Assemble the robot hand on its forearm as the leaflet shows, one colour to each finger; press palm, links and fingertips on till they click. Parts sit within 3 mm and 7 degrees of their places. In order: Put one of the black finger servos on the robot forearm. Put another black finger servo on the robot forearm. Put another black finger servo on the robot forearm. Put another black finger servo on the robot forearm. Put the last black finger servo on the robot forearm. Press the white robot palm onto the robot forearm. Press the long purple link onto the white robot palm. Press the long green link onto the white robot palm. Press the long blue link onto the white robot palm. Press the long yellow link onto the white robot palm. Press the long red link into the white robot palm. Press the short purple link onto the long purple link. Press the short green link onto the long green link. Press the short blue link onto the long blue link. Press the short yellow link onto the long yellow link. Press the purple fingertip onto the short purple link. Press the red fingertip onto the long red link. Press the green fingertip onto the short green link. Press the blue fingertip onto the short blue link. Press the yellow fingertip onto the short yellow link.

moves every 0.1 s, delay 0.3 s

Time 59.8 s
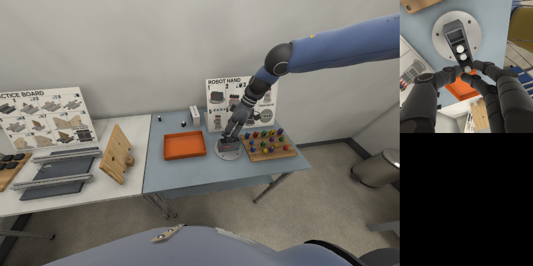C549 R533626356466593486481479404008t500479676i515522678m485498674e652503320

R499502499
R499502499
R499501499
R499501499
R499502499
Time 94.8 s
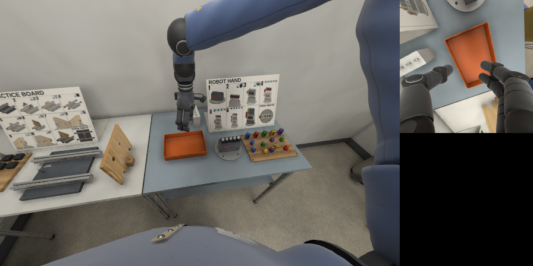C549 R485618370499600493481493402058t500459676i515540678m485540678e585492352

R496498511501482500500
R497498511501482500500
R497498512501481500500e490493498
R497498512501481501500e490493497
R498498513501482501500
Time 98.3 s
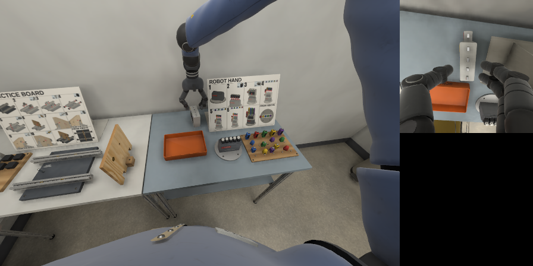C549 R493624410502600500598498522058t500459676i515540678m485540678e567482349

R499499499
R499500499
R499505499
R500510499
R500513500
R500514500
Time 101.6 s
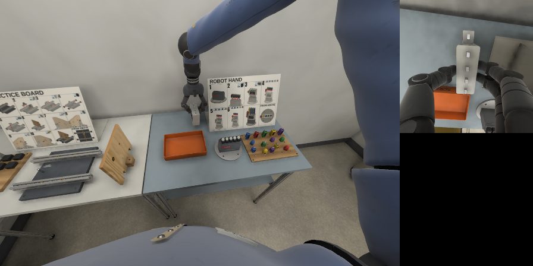C549 R492629409502600501599498515036t500471676i515529678m485529678e570487352

R495491487500518500500
R495493486499518500500
R496493487499518499500e503502501
R496493488500518499500e503501500
R496492487500518500500e505503501
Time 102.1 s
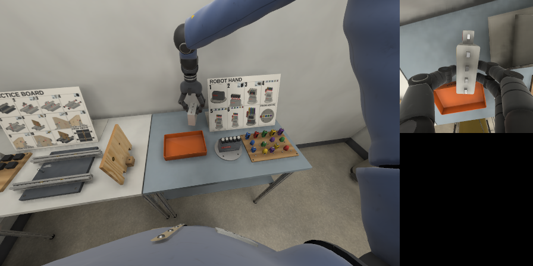C549 R490623401501600500598499481036t500471676i515529678m485529678e574488352

R497493487500519500500e506505502
R497493487500519500500e506504502
R498494487499518500500
R497493487499518500500
R497493486500518499500
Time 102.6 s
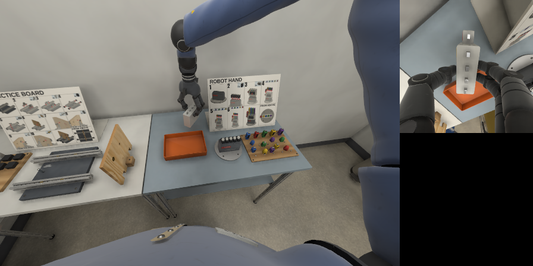C549 R488620396501600499587498450036t500471676i515529678m485529678e577488351

R498493486500518499500
R498493486500518500500
R499494486500518500500
R500494486499518500500
R499494486499518500500e506503500
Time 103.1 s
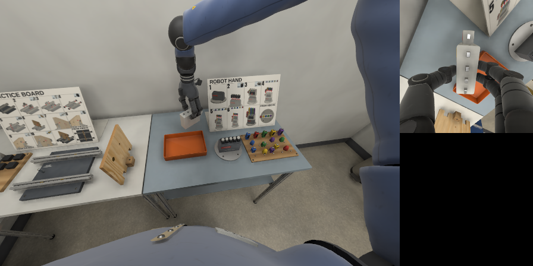C549 R488617388501600499561498421036t500471676i515529678m485529678e582490352

R499494487500518500500e505501499
R500493487500519499500
R501493486499518499500
R502494487499518500500
R502495487500518500500
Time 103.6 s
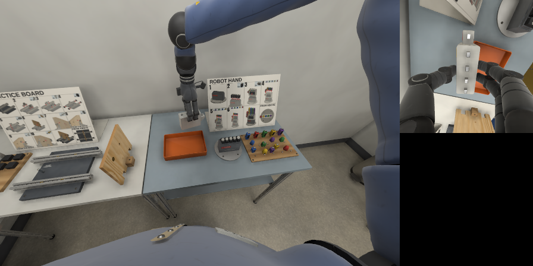C549 R488615381500600499530499405036t500471676i515529678m485529678e586490351

R502494487500518500500
R502494488500518500500
R503494488499518500500e508501498
R504494488499519499500
R504494488500519499500
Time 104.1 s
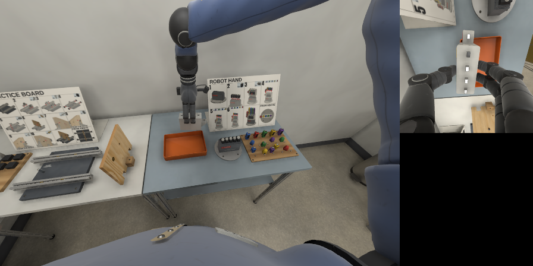C549 R489612374499600499498499400036t500471676i515529678m485529678e590492351

R504495488500518500500
R505494489500518500500
R506494489500518500500
R506495489499518499500
R506495490499518499500e508495495
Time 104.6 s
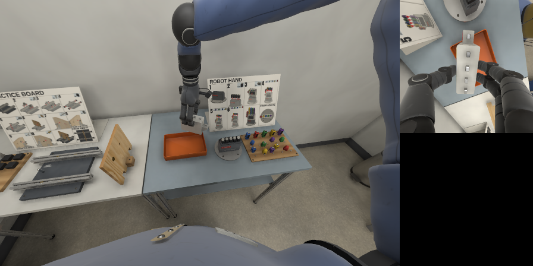C549 R492610368499600499463499407036t500471676i515529678m485529678e595492350

R507495491500518500500e506482488
R508495490500518500500e507485489
R508495490500518500500e510496494
R508495492500518500500
R509495493499518500500
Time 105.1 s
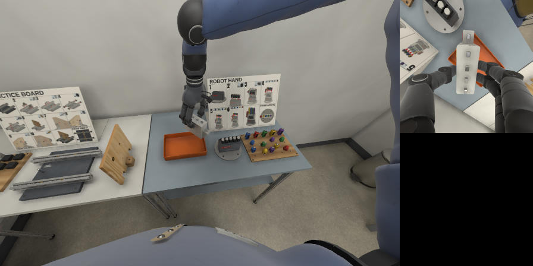C549 R496608363498600500433499426036t500471676i515529678m485529678e599489346

R509496493499518499500
R509496493500518499500
R509495493500518500500
R510495493500519500500e514501494
R511496494500518499500e512499494
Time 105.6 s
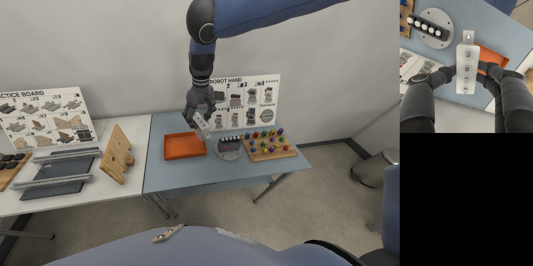C549 R502606359499600500410499457036t500471676i515529678m485529678e606489344

R510496495499517499500e512502496
R505497497499510500500e509503498
R501499498500503500500
hold
hold
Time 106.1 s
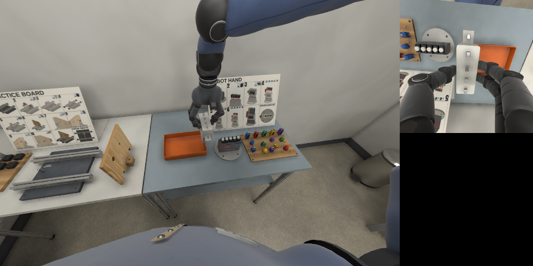C549 R507604356499600500401499487036t500471676i515529678m485529678e612489341

R504497497500508499500e504496495
R509496496500516499500e506485488
R511496496500518500500t500522492i500482494e510487487
R512496496500519500500e513496491
R512498497500519500500e515503494
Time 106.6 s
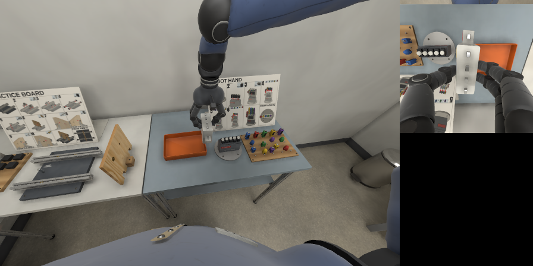C549 R509604355499600501400499499036t500471676i515529678m485529678e613485339

R512498498500518500500e514504494
R512497497500518499500
R512497497500518499500
R511497498500518500500
R511498499500518500500
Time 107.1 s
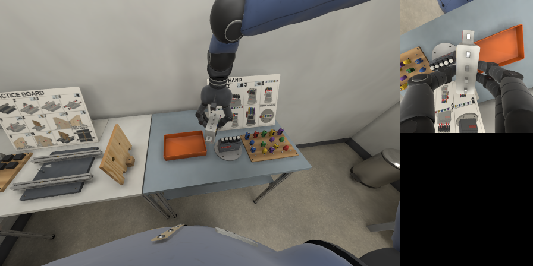C549 R516603354499600501405499530036t500471676i515529678m485529678e618484335

R511498499500518499500e513503495
R511499498500519499500e511502494
R511499498500519499500e512503494
R511499499500518499500e513504495
R511499500500518500500e512504495
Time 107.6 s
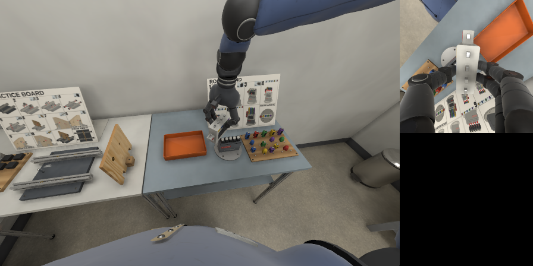C549 R523603354500600501421499562036t500471676i515529678m485529678e625486332

R511499500500518500500e509495490
R511500500500518499500e506487487
R511500500500518499500e508493489
R512501501500518500500e513503493
R514504501500518500500e515508495
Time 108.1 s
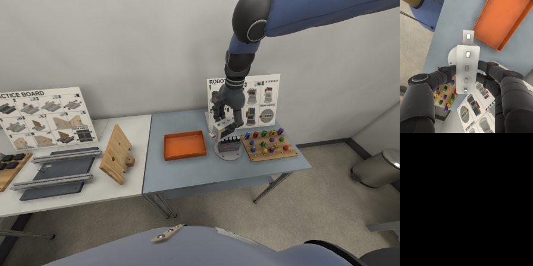C549 R529603354500600501448499585036t500471676i515529678m485529678e630486329

R512507501500515500500
R509510501500511499500
R504510500500506499500
R500508499
R499504499
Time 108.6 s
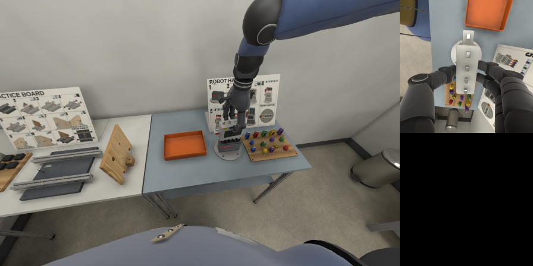C549 R537606355501600501479499598036t500471676i515529678m485529678e635486325

hold
hold
hold
R500499500501501501500
R501500501502501502500
R502500501
